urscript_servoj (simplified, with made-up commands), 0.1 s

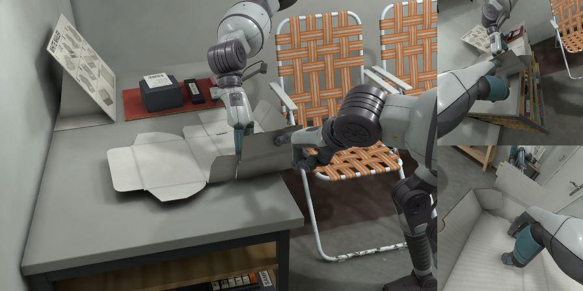R joints 91 41 -86 97 91 -48 -33, 681 -35 823, 0 0 -100, 15 99 1, 53, tips 21 21 153, 30 94 155, 6 95 154. L joints 67 66 -56 115 90 -50 -31, 601 224 881, 3 -7 -100, -39 92 -8, 0, tips 36 -102 107, 32 -178 118, 8 -50 80. Torso joints 469. Base. Camera 956 1006 1470, -17 -85 -50, -97 23 -6
right: servoj([1.5962, 0.7177, -1.5087, 1.6981, 1.5847, -0.8330, -0.5728])
right: rq_move(142)
right: set_thumb([0.021, 0.021, 0.153])
right: set_index([0.030, 0.094, 0.155])
right: set_middle([0.006, 0.095, 0.154])
left: servoj([1.1622, 1.1526, -0.9777, 2.0087, 1.5641, -0.8795, -0.5396])
left: rq_move(255)
left: set_thumb([0.036, -0.102, 0.107])
left: set_index([0.032, -0.178, 0.118])
left: set_middle([0.008, -0.050, 0.080])
set_torso([0.469])
set_base([0.000, 0.000, 0.0000])

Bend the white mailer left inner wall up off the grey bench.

right: servoj([1.5952, 0.7174, -1.5086, 1.6976, 1.5843, -0.8317, -0.5731])
right: rq_move(141)
right: set_thumb([0.022, 0.021, 0.153])
right: set_index([0.029, 0.095, 0.155])
left: servoj([1.1449, 1.1891, -0.9563, 1.9805, 1.6304, -0.8778, -0.6161])
left: set_thumb([0.037, -0.101, 0.107])
left: set_index([0.047, -0.180, 0.113])
set_base([0.000, 0.000, 0.0003])
